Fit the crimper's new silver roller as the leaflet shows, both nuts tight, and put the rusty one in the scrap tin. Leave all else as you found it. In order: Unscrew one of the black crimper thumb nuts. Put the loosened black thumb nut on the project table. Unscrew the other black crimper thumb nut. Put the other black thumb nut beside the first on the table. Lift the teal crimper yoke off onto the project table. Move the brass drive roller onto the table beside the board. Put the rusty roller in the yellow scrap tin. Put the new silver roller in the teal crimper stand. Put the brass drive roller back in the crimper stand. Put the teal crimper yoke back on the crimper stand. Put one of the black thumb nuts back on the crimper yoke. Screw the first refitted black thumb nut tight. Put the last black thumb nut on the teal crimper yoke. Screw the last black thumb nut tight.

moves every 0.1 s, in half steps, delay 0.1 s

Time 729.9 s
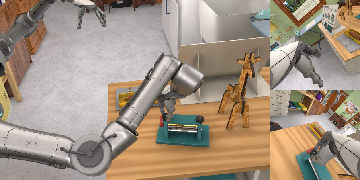C533 R516662450498600501471499596011t516532634i516570635m507548568r489546560e461639376 L437623585500600500402500482104t509510633i525388635m506387635r489387631e345625607

R497500497501574499500t501512497
R497498497503576500500t501512497
R497500497503578500500t501512497
R499500499501578499500t501512497
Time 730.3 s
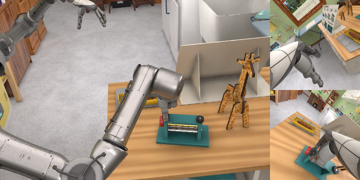C533 R516662450499600502526499597011t515532634i516570635m507548568r489546560e456646366 L437623585500600500402500482104t509510633i525388635m506387635r489387631e345625607

R499498499500576500500t501511497
R499500499500576500500t501512497
R499500499500576500500
R497498497501576499500
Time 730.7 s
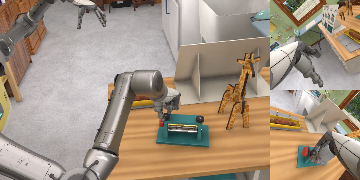C533 R516662450500600502573499568011t515531634i516570635m507548568r489546560e454651366 L437623585500600500402500482104t509510633i525388635m506387635r489387631e345625607

R499500499500576500500
R499500499499560499500
R499498499499530499500
hold
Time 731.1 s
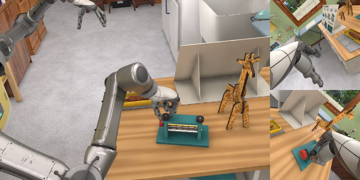C533 R516662450501600503596498527011t515531634i516569635m507548568r489546560e454654372 L437623585500600500402500482104t509510633i525388635m506387635r489387631e345625607

hold
hold
R499498499500500500500t501506499i501494499
Rt500499500i500499500
Ri500501500
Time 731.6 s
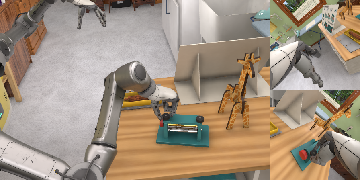C533 R516662450501600502597498526013t515530634i516570636m507548568r489546560e454654373 L437623585500600500402500482104t509510633i525388635m506387635r489387631e345625607

hold
Rt500500499i500501500
Rt500499500i500501500
Rt499496500i500504500
Ri500503500
Rt500498500m500499504r500499503
Ri500501500m500499507r500499506
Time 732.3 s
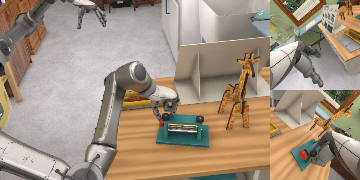C533 R516662450501600502596498526019t514526634i516574635m507548568r489546560e454654373 L437623585500600500402500482104t509510633i525388635m506387635r489387631e345625607

Rm500498508r500499507
Rm500498505r500499506
Rm500499504r500499505
Rr500499504
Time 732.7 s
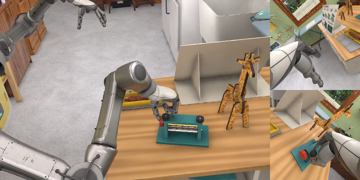C533 R516662450501600502596498526018t514526634i516575636m507545576r489545568e454654373 L437623585500600500402500482104t509510633i525388635m506387635r489387631e345625607

Rm500501502r500499502
hold
R499498496500486500500m500501501
R499498496500462500500m500501502
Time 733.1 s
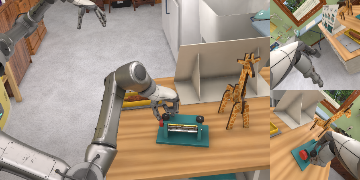C533 R516662450501600502596498527018t514526634i516576636m507546578r489543571e454654372 L437623585500600500402500482104t509510633i525388635m506387635r489387631e345625607

R499498496500444500500
R499498496503438500500m500501501
R499498496503438500500
R499498496503438500500
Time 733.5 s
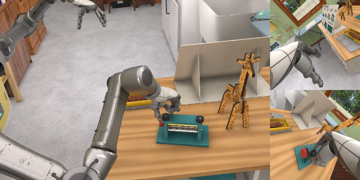C533 R516662450500600502578498562019t514526634i516576636m507547580r489543571e454651366 L437623585500600500402500482104t509510633i525388635m506387635r489387631e345625607

R500498497500438500500
R499498499500438500500
R499496499503438500500
R500496497503450500500
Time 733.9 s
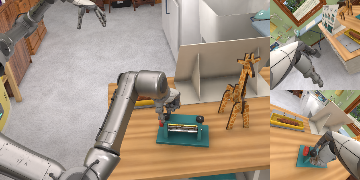C533 R516662450499600502543499590019t514526634i516576636m507547580r489543571e455646365 L437623585500600500402500482104t509510633i525388635m506387635r489387631e345625607

hold
R497498497
hold
R497498497500500500500
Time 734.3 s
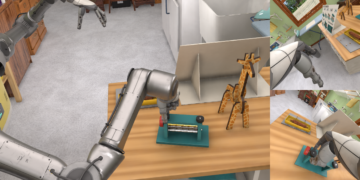C533 R516662450499600502528498596019t514526634i516576636m507547580r489543571e456645365 L437623585500600500402500482104t509510633i525388635m506387635r489387631e345625607

hold
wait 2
Rt501503500i500496500
Rt501505500i500495500
Ri500495500
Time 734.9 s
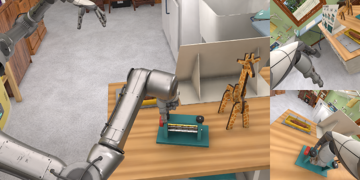C533 R516662450499600502528498596015t515528634i517573636m507547580r489543571e456645366 L437623585500600500402500482104t509510633i525388635m506387635r489387631e345625607

Rt501504500i500495500
Rt501504500i500499500
Rt500503499i500495498
Rt500508498i501490497m500500497r500500497
Rt501512497i502486496
Rt501511497m500500496r500500497
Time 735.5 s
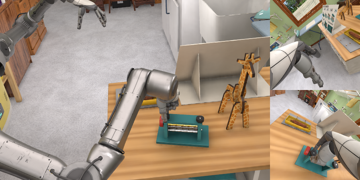C533 R516662450499600502528498596011t515531634i517570635m507547578r489543569e456645366 L437623585500600500402500482104t509510633i525388635m506387635r489387631e345625607

Rt501512497m500500497r500500497
Rt501512497m500500497r500500497
Rt501512497m500500497r500500497
Rt501512497m500500497r500501497
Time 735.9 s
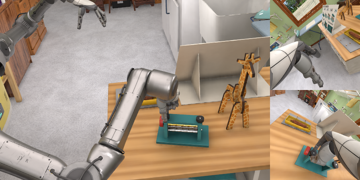C533 R516662450499600502528498596011t515531634i517570635m507547574r489543565e456645366 L437623585500600500402500482104t509510633i525388635m506387635r489387631e345625607

Rt501512497m500500497r500501497
Rt501512497m500500497r500501497
Rt501512497m500500497r500501498
Rt501512497m500501497
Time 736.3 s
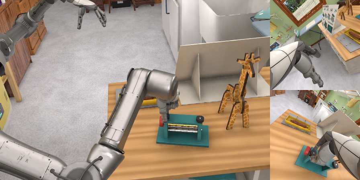C533 R516662450499600502528498596011t515531634i517570635m507547570r489545561e456645366 L437623585500600500402500482104t509510633i525388635m506387635r489387631e345625607

Rt501512497r500502499
Rt501512497
Rt501512497
R499498496500514500500t501512497
R499498496500538500500t501512497
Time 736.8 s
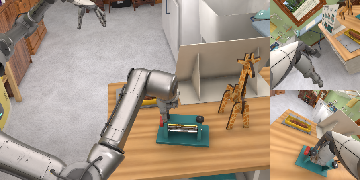C533 R516662450499600502529498596011t515531634i517570635m507548568r489547560e456645365 L437623585500600500402500482104t509510633i525388635m506387635r489387631e345625607

R497500497500556500500t501511497
R497498497500560500500t501511497
R499498499501562499500t501511497
R499500499501562499500t501511497
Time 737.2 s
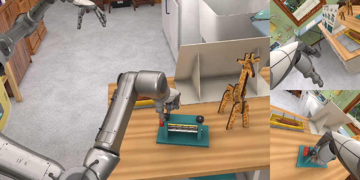C533 R516662450499600503563498578011t515532634i517570635m507548568r489547560e454649364 L437623585500600500402500482104t509510633i525388635m506387635r489387631e345625607

R497498497500562500500t501512497
R499498499500562500500t501512497
R499500499500562500500t501512497
R499498499500548500500t501512497
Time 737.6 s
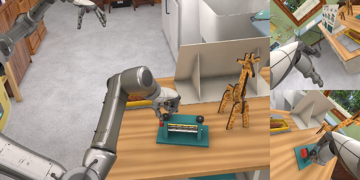C533 R516662450501600503591498541011t515531634i517569635m507548568r489547560e454652369 L437623585500600500402500482104t509510633i525388635m506387635r489387631e345625607

R497498500499524499500t501512497
Rt501512497
Rt501512497
Rt501512497
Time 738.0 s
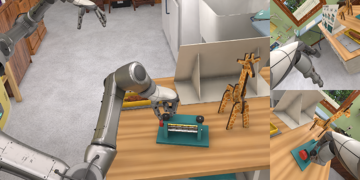C533 R516662450502600503597498526011t515531634i517569635m507548568r489547560e455653371 L437623585500600500402500482104t509510633i525388635m506387635r489387631e345625607

Rt501506499i501494499
Rt500499500i500499500
Ri500501500
hold
Rt500499500i500501500
Ri500501500
Rt499497500i500503500
hold
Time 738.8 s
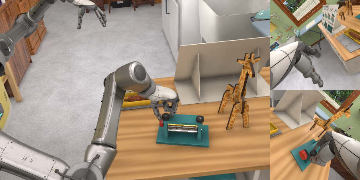C533 R516662450502600503596498526016t515528634i517572636m507548568r489547560e455653371 L437623585500600500402500482104t509510633i525388635m506387635r489387631e345625607

Rm500499503r500499503
Ri500502500m500499506r500498506
Rm500500506r500497507
Rm500500507r500498507
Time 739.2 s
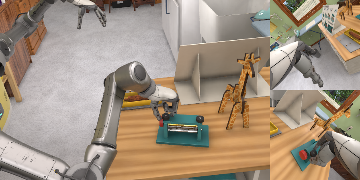C533 R516662450502600503596498526019t515526634i517575636m507547573r489544566e455653371 L437623585500600500402500482104t509510633i525388635m506387635r489387631e345625607

Ri499500500m500500506
Rm500499504r500500503
Rm500500502
Rm500500501
R499498496500488500500
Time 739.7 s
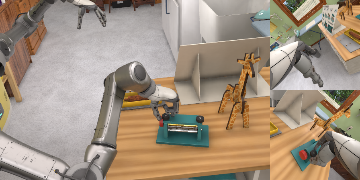C533 R516662450502600503596498526019t514526634i516576636m507547579r489544571e455653371 L437623585500600500402500482104t509510633i525388635m506387635r489387631e345625607

R499498496500468500500
R499498496500452500500
R499498496503446500500
R497498497503444500500
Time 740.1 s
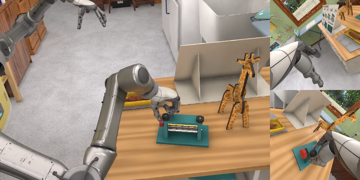C533 R516662450501600502587498549019t514526634i516576636m507547579r489544571e454651366 L437623585500600500402500482104t509510633i525388635m506387635r489387631e345625607

R499498499501444499500
R499498499500446500500
R500498497501446501500
R499496496501444501500
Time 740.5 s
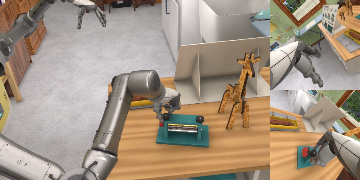C533 R516662450500600502561498579019t514526634i516576636m507547579r489544571e454647363 L437623585500600500402500482104t509510633i525388635m506387635r489387631e345625607

R499498496503444500500
R500498497503446500500
R500498497500446500500
R499496499500446500500
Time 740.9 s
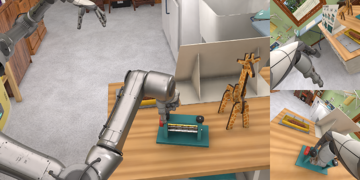C533 R516662450499600503524497597019t514526634i516576636m507547579r489544571e457643365 L437623585500600500402500482104t509510633i525388635m506387635r489387631e345625607

R499496499500446500500
R499498499500446500500
R499498499500446500500
R499498499500446500500
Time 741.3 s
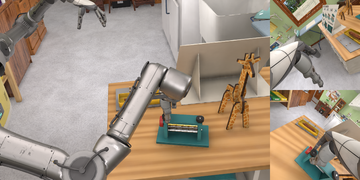C533 R516662450498600502484497599019t514526634i516576636m507547579r489544571e460638373 L437623585500600500402500482104t509510633i525388635m506387635r489387631e345625607

R499498499500446500500
R497498497497446500500
R497498497497446500500
R499498499499446499500
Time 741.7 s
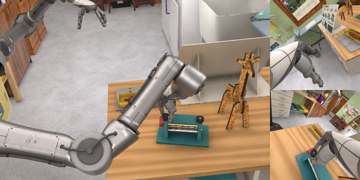C533 R516662450497600501447497585019t514526634i516575636m507547579r489544571e464631385 L437623585500600500402500482104t509510633i525388635m506387635r489387631e345625607

R499498499500458500500
R497498497497478500500
R497498497497494500500
hold
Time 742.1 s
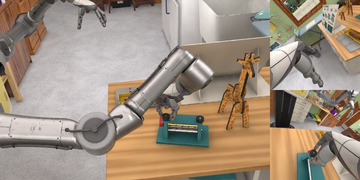C533 R516662450497600500428497569019t514526634i516575636m507547579r489544571e465627392 L437623586500600500402500482104t509510633i525388635m506387635r489387631e345625607

hold
R497498497
hold
hold
hold
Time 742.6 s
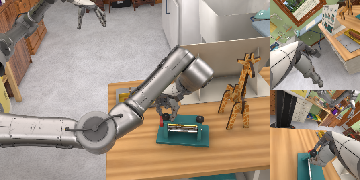C533 R516662450497600500428498569019t514526634i516575636m507547579r489544571e465627392 L437623585500600500402500482104t509510633i525388635m506387635r489387631e345625607

Rt500504500i500496500
Rt501505500i500494500
Rt501505500i500494500
Rt501504500i501494500
Rt500501500i500499500
Rt500504499i501493498
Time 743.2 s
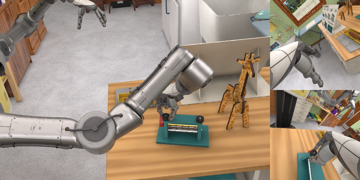C533 R516662450497600500428498569012t515531634i516571636m507547580r489544571e465627392 L437623585500600500402500482104t509510633i525388635m506387635r489387631e345625607

Rt501509498i502489497m500500497r500500497
Rt501513496i502485495
Rt501512497i502486496m500500496r500500497
Rt501513497i502485496m500500497r500500497
Rt501512497m500500497r500500497
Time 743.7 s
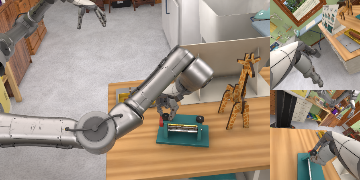C533 R516662450497600500428498569010t515532634i517570636m507547575r489544567e465627392 L437623585500600500402500482104t509510633i525388635m506387635r489387631e345625607

Rt501512497m500500497r500500497
Rt501512497m500500497r500501497
Rt501512497m500500497r500501497
Rt501512497m500500497r500501497
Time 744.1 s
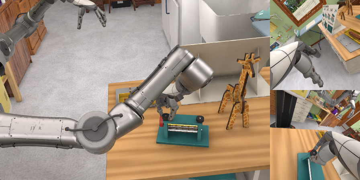C533 R516662450497600500428498569010t515532634i517570636m507547572r489545563e465627392 L437623585500600500402500482104t509510633i525388635m506387635r489387631e345625607

Rt501512497m500500497
Rt501512497m500501498r500501498
Rt501512497m500501498
Rt501512497r500502499
Rt501512497
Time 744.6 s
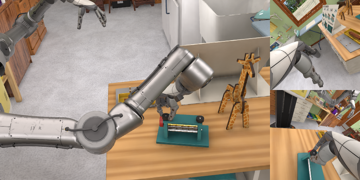C533 R516662450497600500428498569011t515532634i517570636m507548568r489546560e465627392 L437623585500600500402500482104t509510633i525388635m506387635r489387631e345625607

R497498497500514500500t501512497
R497498497500538500500t501512497
R497498494501556499500t501513497
R497498494501562499500t501513497
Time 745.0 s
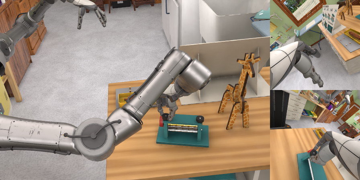C533 R516662450497600500446498584011t515532634i517570636m507548568r489547560e464632384 L437623585500600500402500482104t509510633i525388635m506387635r489387631e345625607

R497498497503566500500t501512497
R497500497503568500500t501512497
R497500497503570500500t501512496
R497498497503572500500t501512496
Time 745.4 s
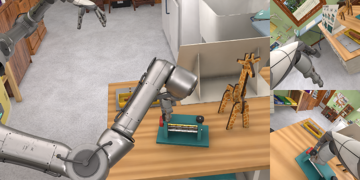C533 R516662450498600502492498600011t515532634i517570636m507548568r489547560e459639371 L437623585500600500402500482104t509510633i525388635m506387635r489387631e345625607

R497500497503574500500t501512497
R496500499500576500500t501512497
R496498499500578500500t501513497
R496498499501576499500t501512497
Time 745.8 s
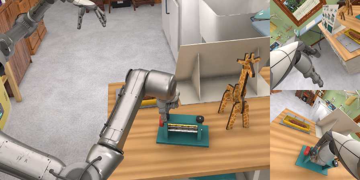C533 R516662450499600502545499589011t515531634i517570636m507548568r489547560e455645363 L437623585500600500402500482104t509510633i525388635m506387635r489387631e345625607

R496500499501574499500t501513497
R497500500501574499500t501512497
R497500500500576500500t501513497
R497498500500578500500t501513497
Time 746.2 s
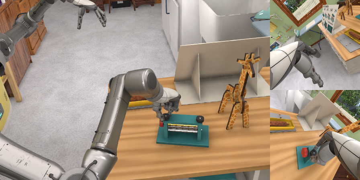C533 R516662450500600503585498553011t515531634i517570636m507548568r489547560e454650365 L437623585500600500402500482104t509510633i525388635m506387635r489387631e345625607

R497498500500564500500t501513497
R497498500499534499500t501513496
R497500500499510499500
hold
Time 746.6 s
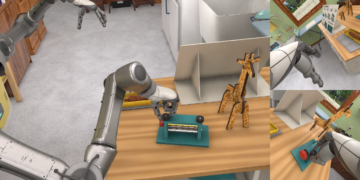C533 R516662450502600503597498526011t515531634i517569636m507548568r489547560e455651370 L437623585500600500402500482104t509510633i525388635m506387635r489387631e345625607

hold
Rt501507498i501492498e493530527
Rt500501500i500499500e492536531
Rt500499500i500501500
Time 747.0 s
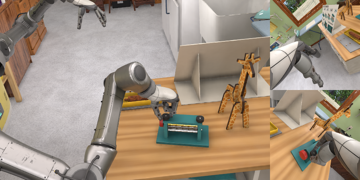C533 R516662450502600503597498526012t515530634i517570636m507548568r489547560e454655374 L437623585500600500402500482104t509510633i525388635m506387635r489387631e345625607

hold
Rt500499500i500501500
hold
Rt499496500i500504500
Rt499496500i500505500m500499505r500498505
Rm500498508r500497507
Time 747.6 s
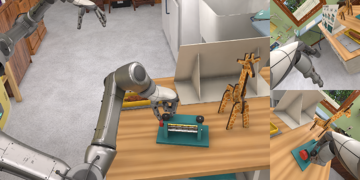C533 R516662451502600503597498526017t515527634i517573636m507548568r489547560e454656374 L437623585500600500402500482104t509510633i525388635m506387635r489387631e345625607

Rt500499500i500501500m499499509r500497507
Ri500500499m499500507r500499506
Rt500501500m500500502
Rm500500502r500500503
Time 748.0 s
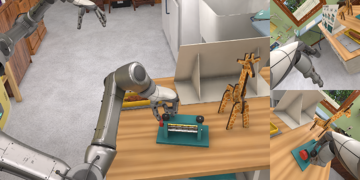C533 R516662451502600503597498526019t514525634i517576635m507546578r489544569e454656374 L437623585500600500402500482104t509510633i525388635m506387635r489387631e345625607

Rm500501502
hold
hold
Rt501503500i500498500
Rt501505500i500496500
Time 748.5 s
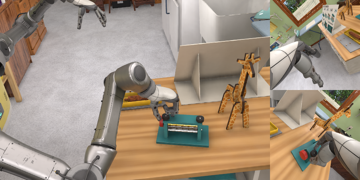C533 R516662450502600503597498526018t515527634i517576635m507547580r489544571e454656374 L437623585500600500402500482104t509510633i525388635m506387635r489387631e345625607

Rt501505500
Rt501504500i500496500
Rt500499500i499496500
hold
